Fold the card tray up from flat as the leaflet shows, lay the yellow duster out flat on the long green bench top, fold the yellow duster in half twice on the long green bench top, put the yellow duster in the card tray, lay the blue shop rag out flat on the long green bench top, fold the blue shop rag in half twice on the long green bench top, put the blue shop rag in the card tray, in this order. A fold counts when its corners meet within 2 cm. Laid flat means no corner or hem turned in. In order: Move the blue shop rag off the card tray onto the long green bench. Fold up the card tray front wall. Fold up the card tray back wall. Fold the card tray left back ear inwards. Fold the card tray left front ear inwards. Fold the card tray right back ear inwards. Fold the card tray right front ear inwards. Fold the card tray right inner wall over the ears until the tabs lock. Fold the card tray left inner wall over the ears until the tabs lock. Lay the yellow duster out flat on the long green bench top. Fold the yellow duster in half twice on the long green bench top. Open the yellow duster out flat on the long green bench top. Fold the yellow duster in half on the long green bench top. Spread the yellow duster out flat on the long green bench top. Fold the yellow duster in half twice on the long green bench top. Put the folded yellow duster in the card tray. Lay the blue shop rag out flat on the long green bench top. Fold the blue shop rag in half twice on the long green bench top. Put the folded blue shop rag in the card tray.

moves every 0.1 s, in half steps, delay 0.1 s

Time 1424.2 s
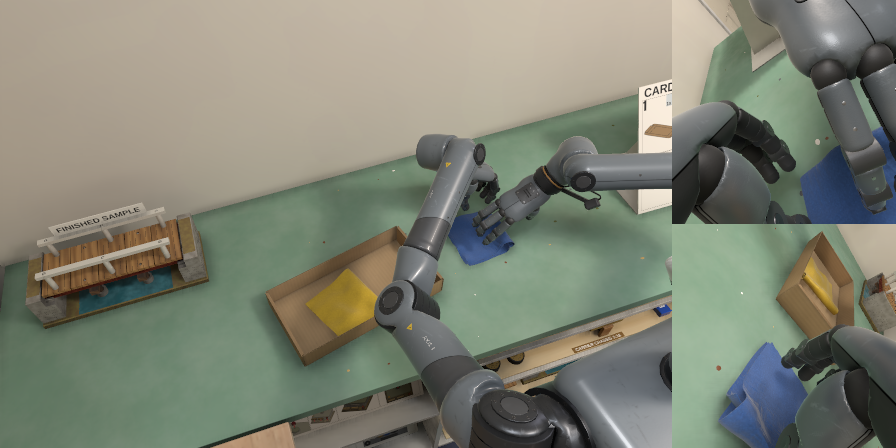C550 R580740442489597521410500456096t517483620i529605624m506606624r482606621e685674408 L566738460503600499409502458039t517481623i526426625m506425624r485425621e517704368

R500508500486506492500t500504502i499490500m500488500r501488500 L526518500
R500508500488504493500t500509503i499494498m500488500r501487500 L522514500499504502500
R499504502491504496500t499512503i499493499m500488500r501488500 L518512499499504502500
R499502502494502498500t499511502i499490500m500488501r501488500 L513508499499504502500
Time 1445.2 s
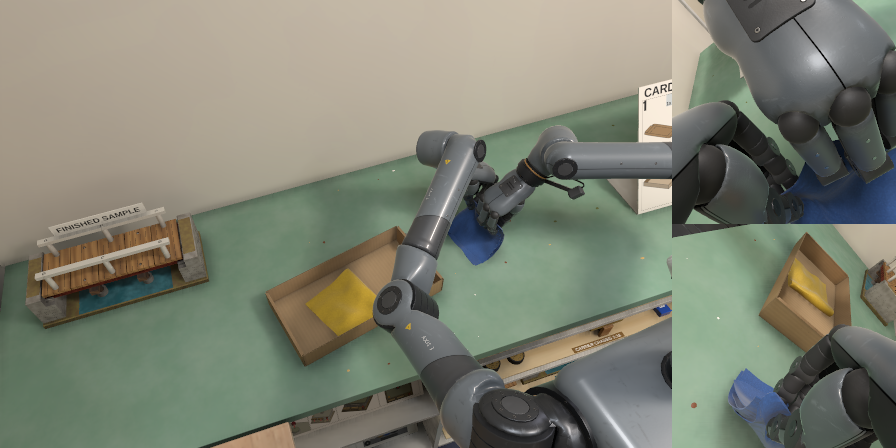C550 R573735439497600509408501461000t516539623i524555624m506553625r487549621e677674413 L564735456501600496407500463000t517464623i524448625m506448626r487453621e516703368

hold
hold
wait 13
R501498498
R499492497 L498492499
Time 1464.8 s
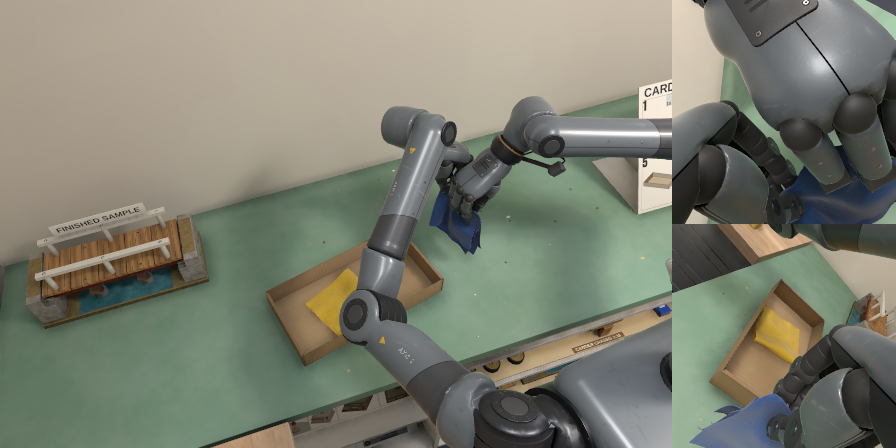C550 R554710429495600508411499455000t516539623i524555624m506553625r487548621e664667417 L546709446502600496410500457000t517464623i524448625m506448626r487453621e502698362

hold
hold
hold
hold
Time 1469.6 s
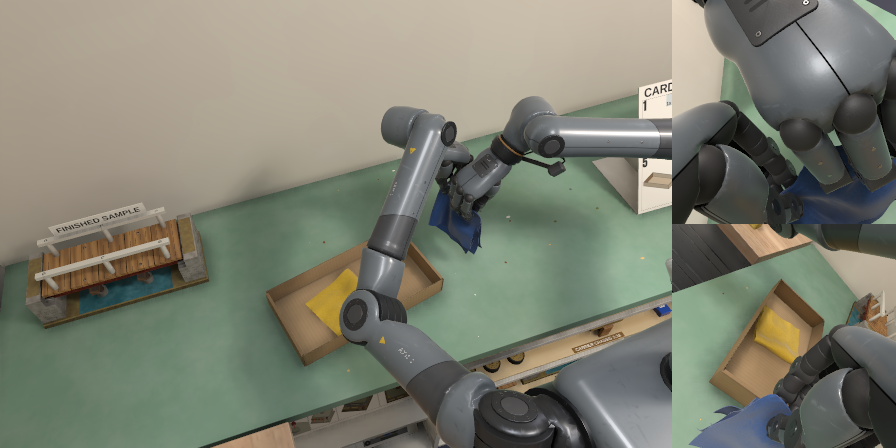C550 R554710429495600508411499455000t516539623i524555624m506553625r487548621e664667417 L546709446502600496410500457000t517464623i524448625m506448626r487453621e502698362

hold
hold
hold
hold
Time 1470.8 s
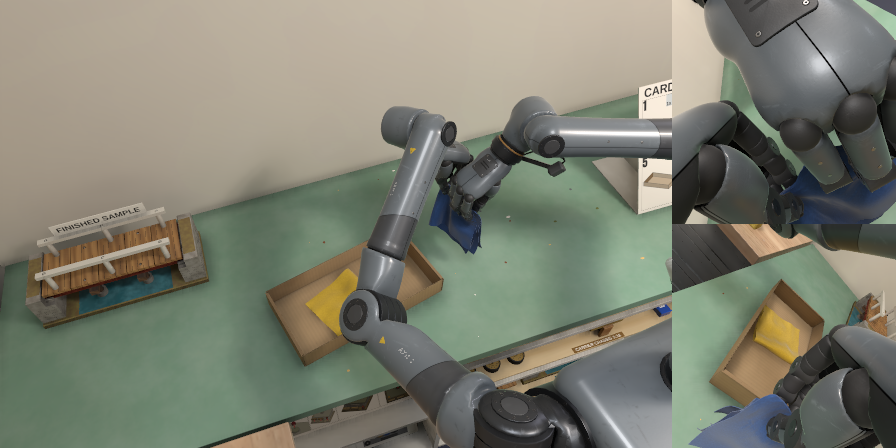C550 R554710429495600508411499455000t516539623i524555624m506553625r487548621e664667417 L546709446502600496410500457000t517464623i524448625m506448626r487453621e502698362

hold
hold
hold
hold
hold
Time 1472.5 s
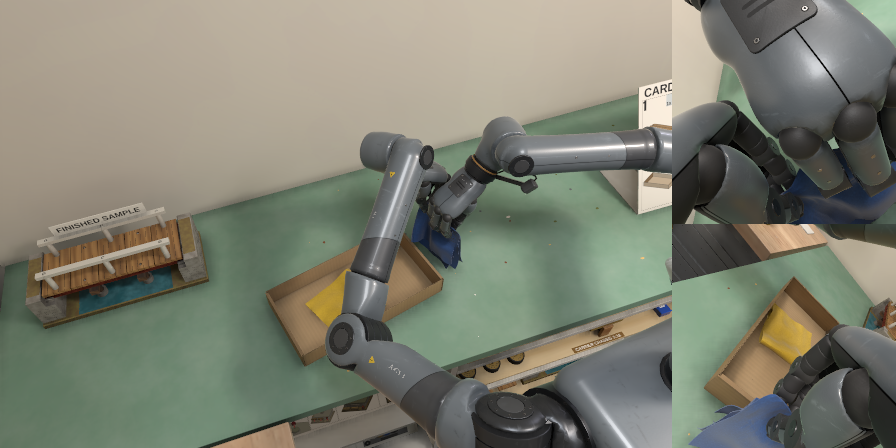C550 R544720426496600509414501449000t516539623i524555624m506553625r487548621e653671420 L535719442502600497413500451000t517464623i524448625m506448626r487453621e496704354

R476508486501500498500e473494502 L474510485501500498500
R474508485502500496500 L474508485501500498500
R474506485 L472508484502500496500
R473508487503500499500 L472506484
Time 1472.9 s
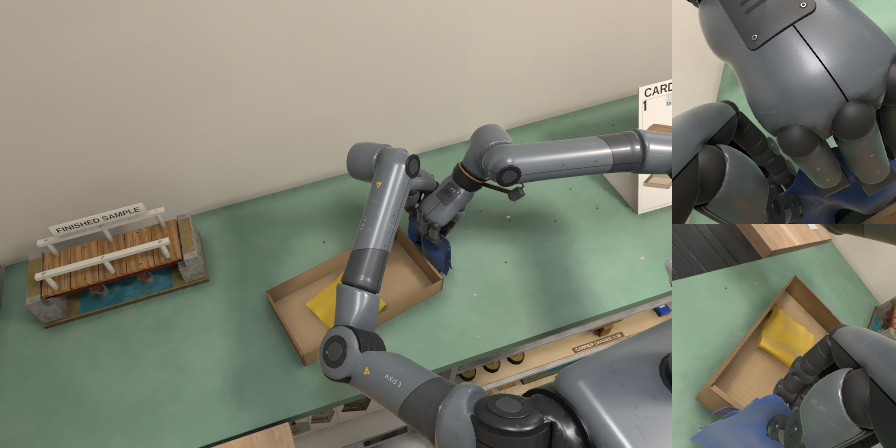C550 R538722423499599510414504449000t516539623i524555624m506553625r487548621e647670420 L529721439504600498413502451000t517464623i524448625m506448626r487453621e493707350

R475508487503500497500 L473508487501500498500
R474508485 L473508487503500497500
R474508485502500496500 L474510485504500495500
R476510486502500494500 L474510485502500494500
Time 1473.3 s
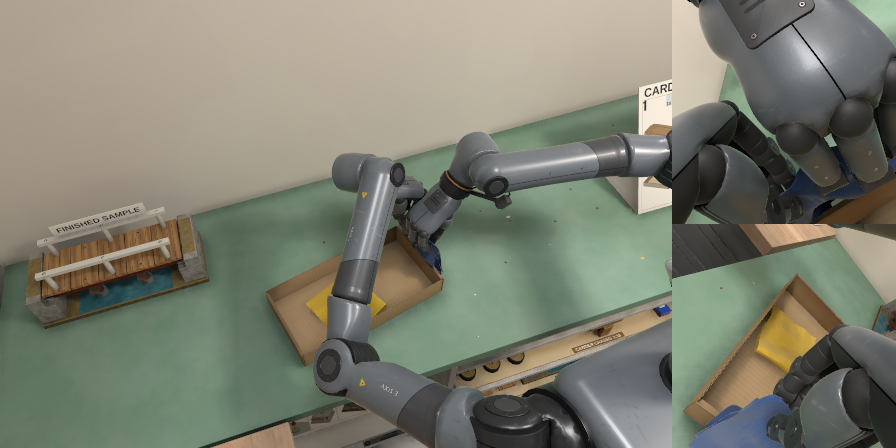C550 R532724421501599511414506449000t516539623i524555624m506553625r487548621e641671420 L523723436506600500413505451000t517464623i524448625m506448626r487453621e490709345

R475510483504500495500 L472510484502500496500
R475510483504500495500 L472510484502500496500
R476510486504500495500 L475510483502500494500
R476510486504500495500 L474510485503500493500
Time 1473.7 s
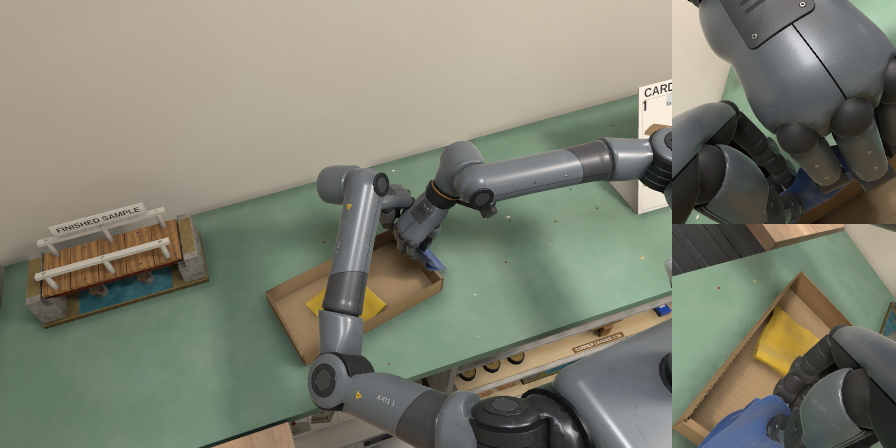C550 R527726417505599514415511449000t516539623i524555624m506553625r487548621e634671420 L517726432510600501413509451000t517464623i524448625m506448626r487453621e488711340

R475510483504500495500e468492493 L474514485503500493500
R474512485504500495500 L474514485505500493500
R476514486503500493500 L475514483505500493500
R478514486503500493500 L476516486503500493500
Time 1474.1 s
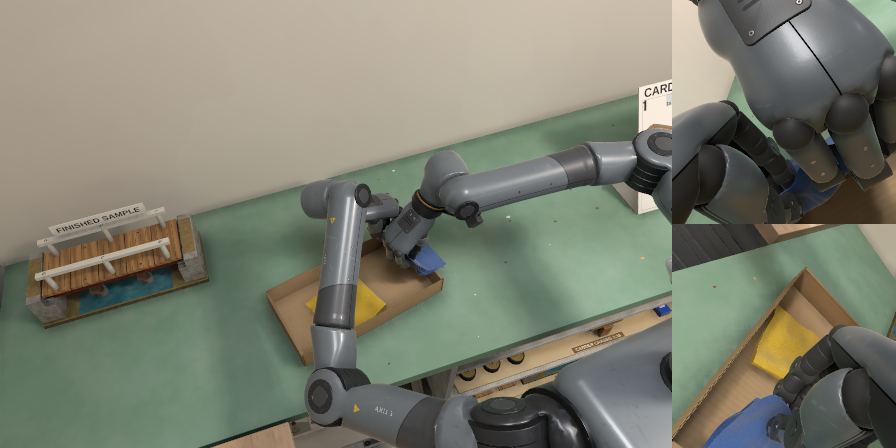C550 R522729414509598517415516449000t516539623i524555624m506553625r487548621e627670418 L512728429515599505414515451000t517464623i524448625m506448626r487453621e486713335

R479512487505500493500 L477516488502500494500
R481512488504500495500 L480514490502500494500
R485510489503500497500 L487510490502500494500
R490506494503500497500 L490506494
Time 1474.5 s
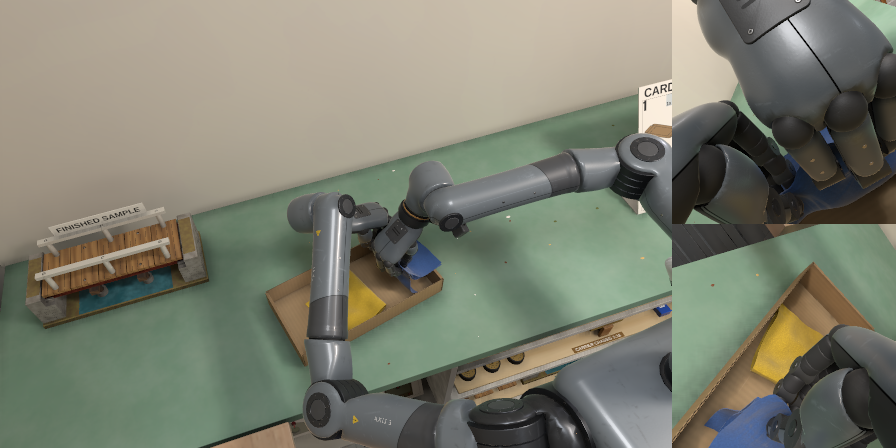C550 R517731412514597519416522450000t516539623i524555624m506553625r487548621e619670416 L507732427520598507415520452000t517464623i524448625m506448626r487453621e486715331

hold
R500500500 L498502499500500500500
hold
hold
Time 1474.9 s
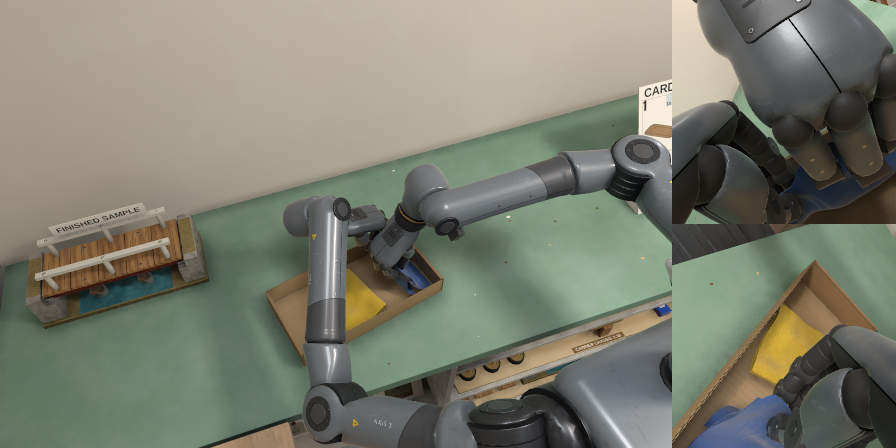C550 R516732411515597520416523450000t516539623i524555624m506553625r487548621e617670415 L506732426520598507415521452000t517464623i524448625m506448626r487453621e486716329

hold
hold
hold
hold
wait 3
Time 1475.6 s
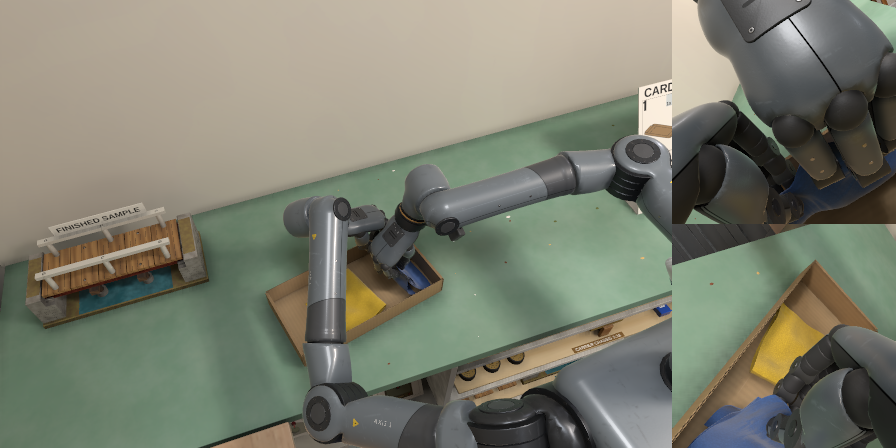C550 R516732411515597520416523450000t516539623i524555624m506553625r487548621e617670415 L506732426520598507415521452000t517464623i524448625m506448626r487453621e486716329

hold
hold
hold
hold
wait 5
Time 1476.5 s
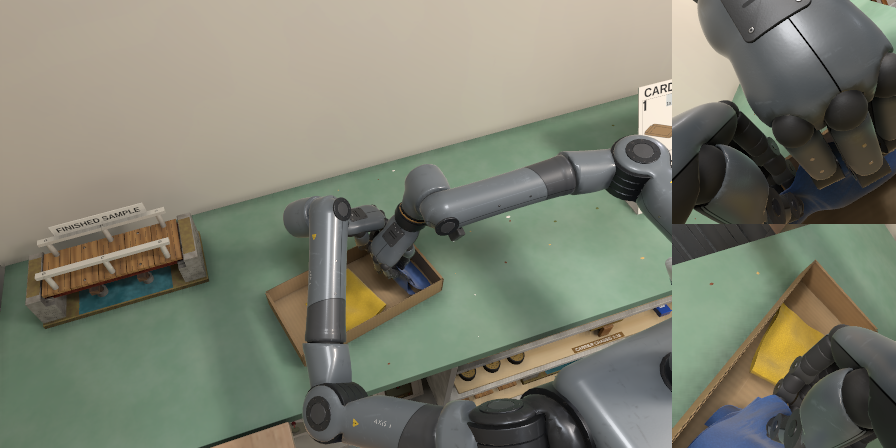C550 R516732411515597520416523450000t516539623i524555624m506553625r487548621e617670415 L506732426520598507415521452000t517464623i524448625m506448626r487453621e486716329

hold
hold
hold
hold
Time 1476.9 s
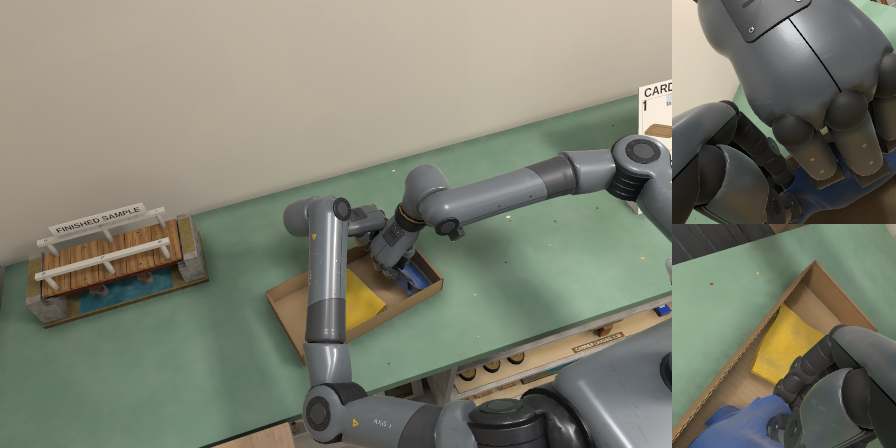C550 R516732411515597520416523450000t516539623i524555624m506553625r487548621e617670415 L506732426520598507415521452000t517464623i524448625m506448626r487453621e486716329

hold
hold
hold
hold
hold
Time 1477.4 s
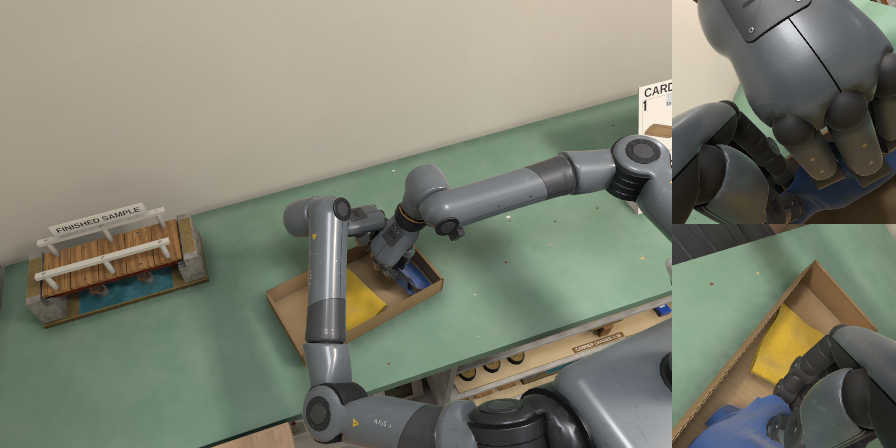C550 R516732411515597520416523450000t516539623i524555624m506553625r487548621e617670415 L506732426520598507415521452000t517464623i524448625m506448626r487453621e486716329

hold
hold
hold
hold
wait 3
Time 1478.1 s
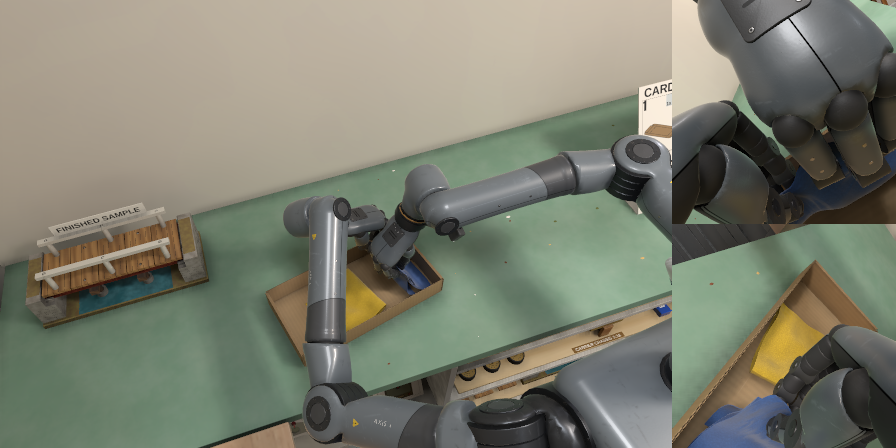C550 R516732411515597520416523450000t516539623i524555624m506553625r487548621e617670415 L506732426520598507415521452000t517464623i524448625m506448626r487453621e486716329

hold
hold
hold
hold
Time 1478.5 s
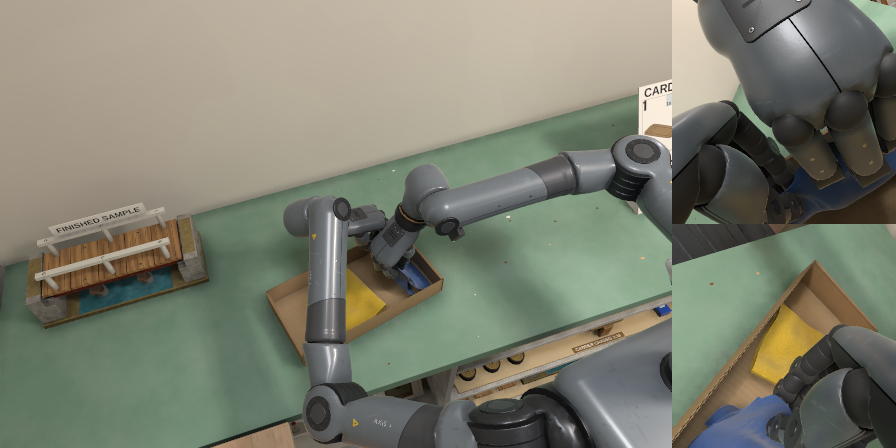C550 R516732411515597520416523450000t516539623i524555624m506553625r487548621e617670415 L506732426520598507415521452000t517464623i524448625m506448626r487453621e486716329

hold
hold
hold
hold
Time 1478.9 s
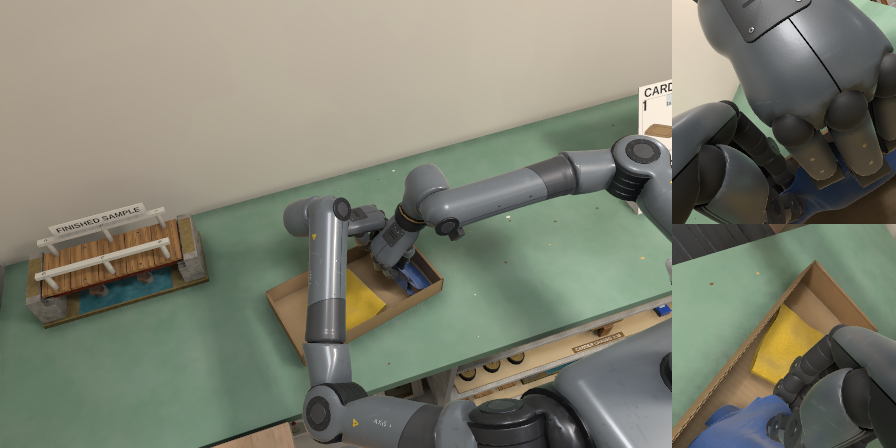C550 R516732411515597520416523450000t516539623i524555624m506553625r487548621e617670415 L506732426520598507415521452000t517464623i524448625m506448626r487453621e486716329

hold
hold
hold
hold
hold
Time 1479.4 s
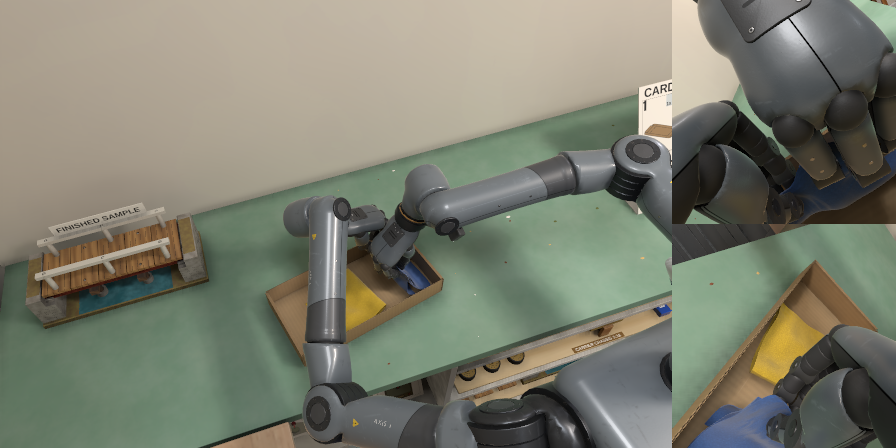C550 R516732411515597520416523450000t516539623i524555624m506553625r487548621e617670415 L506732426520598507415521452000t517464623i524448625m506448626r487453621e486716329

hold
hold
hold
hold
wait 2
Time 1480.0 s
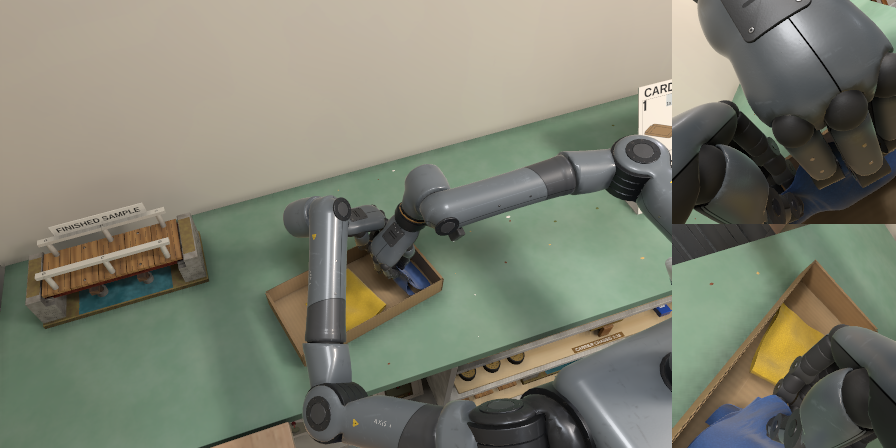C550 R516732411515597520416523450000t516539623i524555624m506553625r487548621e617670415 L506732426520598507415521452000t517464623i524448625m506448626r487453621e486716329

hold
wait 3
R497502497 L497502497501500498500
R492504494501500498500 L493504495503500497500
R488508493 L490504494503500497500
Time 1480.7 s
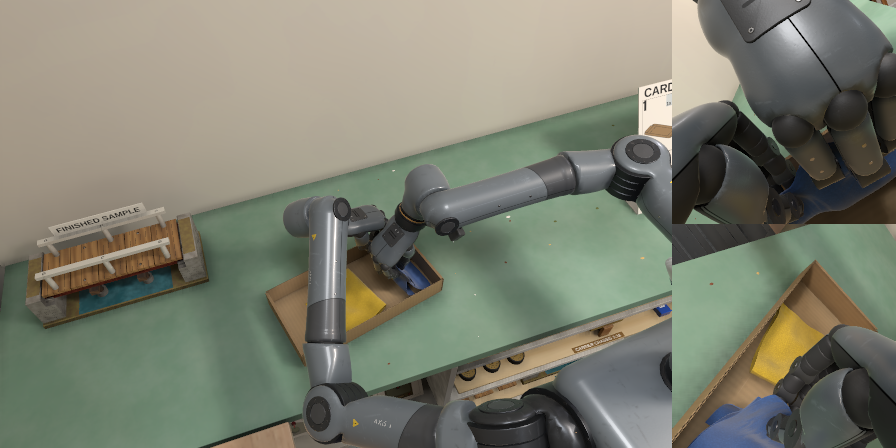C550 R516732411515597520416523450000t516539623i524555624m506553625r487548621e617670415 L506732426521598508415522452000t517464623i524448625m506448626r487453621e486716329

R485508489502502496500 L486506492503502497500
R485508489502502496500 L484508491502502494500
R485508489502500496500 L484508491502500494500
R486510492503500497500 L486508492502500496500
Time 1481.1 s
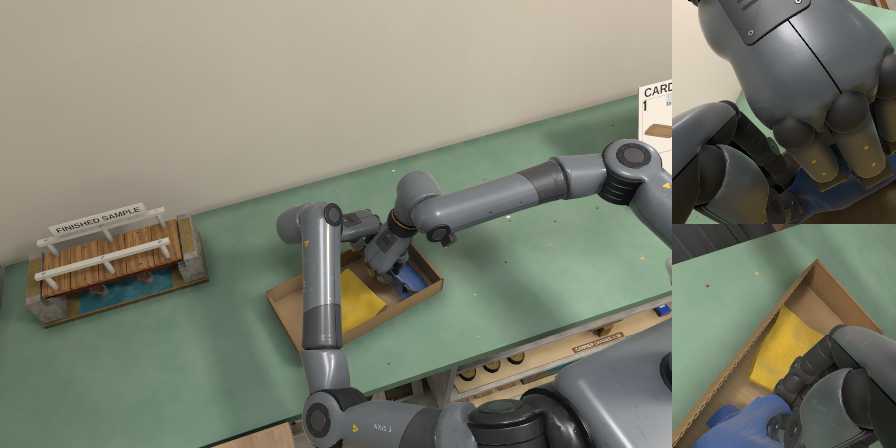C550 R513734409517596521417525451000t516539623i524555624m506553625r487548621e613671413 L503734424524597510416526453000t517464623i524448625m506448626r487453621e485717327

R486512492503500497500 L486510492503500497500
R486512492502500496500 L486512492504500495500
R487512490502500494500 L486512492502500494500
R487512490504500495500 L488512493502500494500
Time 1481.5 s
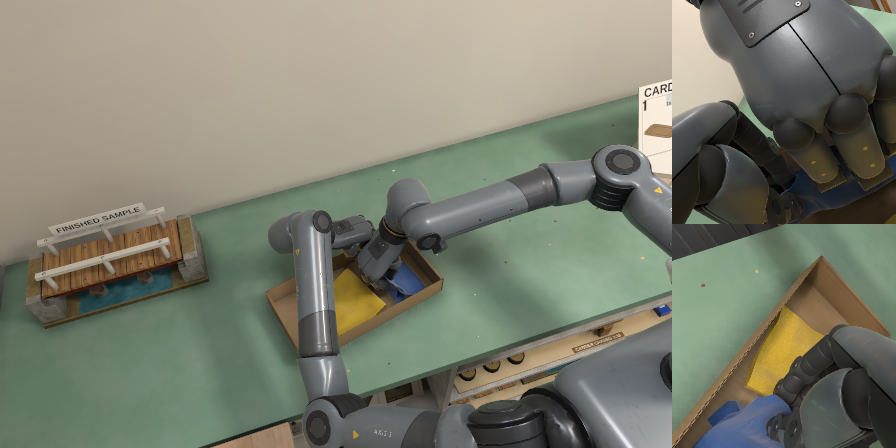C550 R510736408520595522418529451000t516539623i524555624m506553625r487548621e608672411 L500736423527596512417529453000t517464623i524448625m506448626r487453621e485719325

R488514493504500495500e476496486 L490514492502500494500
R490514494504500495500 L490514492502500494500
R489514491504500495500 L490514494504500495500
R490514492502500494500 L490514494
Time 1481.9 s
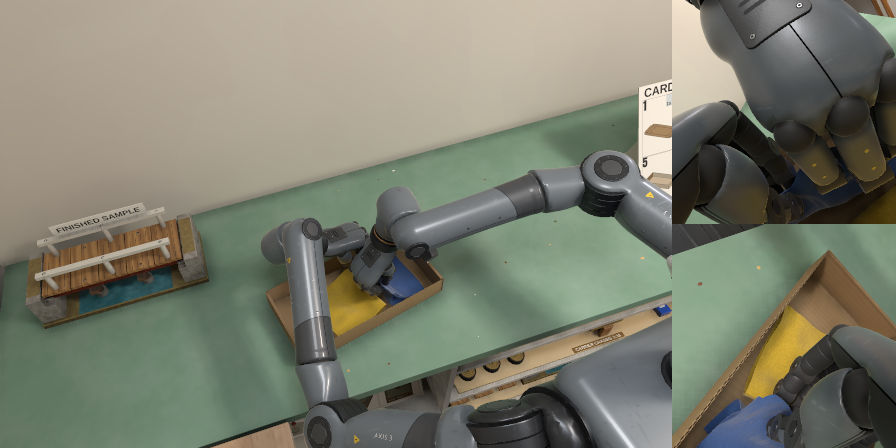C550 R507739406524594525419533452000t516539623i524555624m506553625r487548621e603672408 L498739421531594514418534454000t517464623i524448625m506448626r487453621e486719323

R492512494502500496500 L491512496502500496500
R493510497 L494510498502500496500
R496508498501500498500 L497508497
hold
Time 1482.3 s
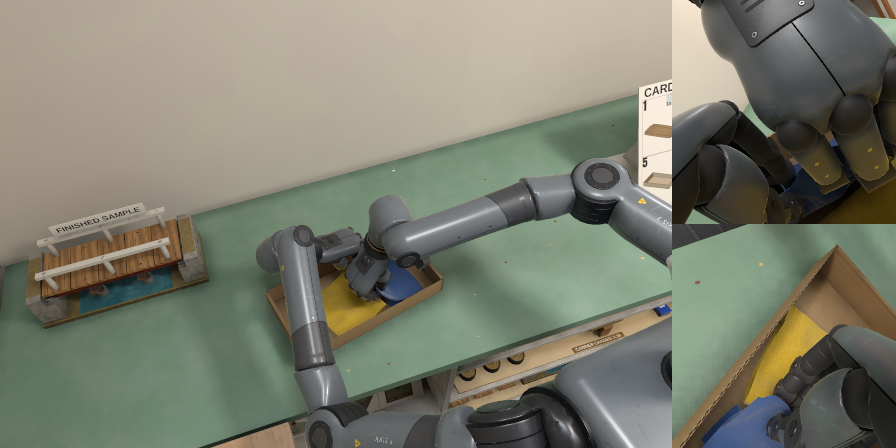C550 R505742405526593526420536453000t516539623i524555624m506553625r487548621e599673405 L496742420534593516419537455000t517464623i524448625m506448626r487453621e487720322

hold
hold
hold
hold
hold
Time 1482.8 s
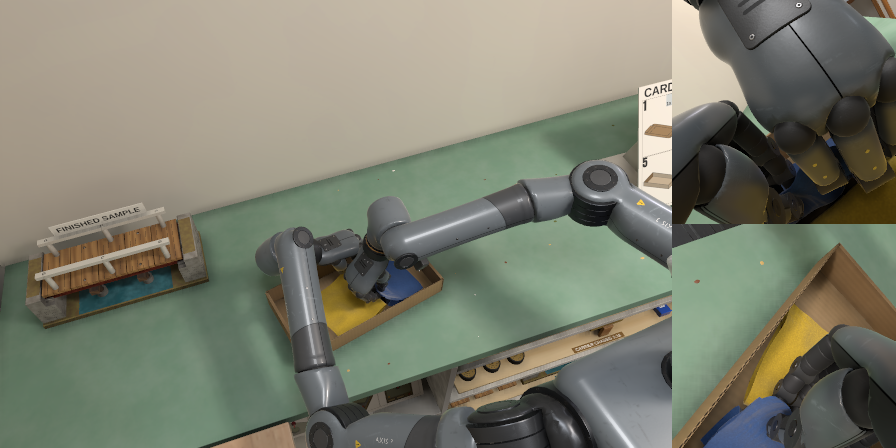C550 R505742405527593526420537453000t516539623i524555624m506553625r487548621e599673405 L496742420534593516419537455000t517464623i524448625m506448626r487453621e487721322

hold
hold
R500500500
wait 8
Rt502514495 Li499511496m500507496r500499500
Rt502507498i500498499m500500499r500505500 Lt501490497i500503498m500501498r499494500
Rt501496500i501506500m500507500r499514501 Lt501501499i501492500m500492499r499490500
Rt501490501i501510501m500511500r499516500 Lt500507500i501485501m500487500r499487500
Rt500488501i501510501m500511500 Lt500509501i501487500m500488500r499491500
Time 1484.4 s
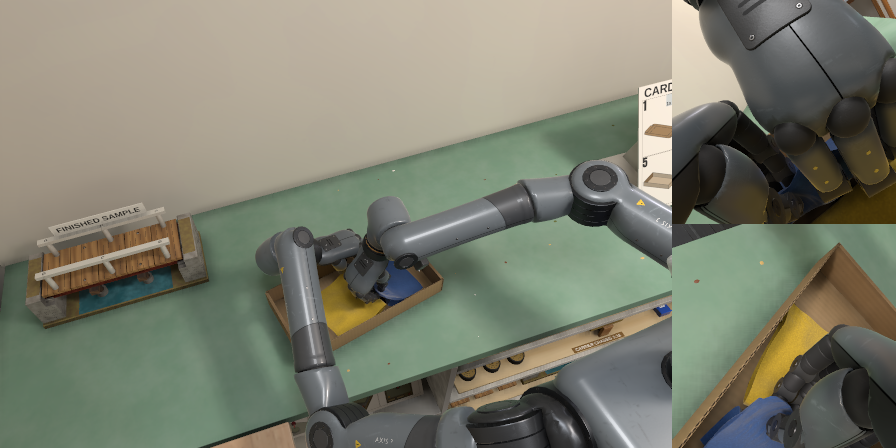C550 R505743405527593526420537453002t517539623i524558624m506557625r487556621e598673405 L496742420534593516419537455002t517463623i524445625m506444625r487446621e487721322

Ri501506501m500506500r499506500 Lt500508501i501492500r499491500
Rt500497500i500501500 Lt500503500i500498499m500498499
hold
Li500501500
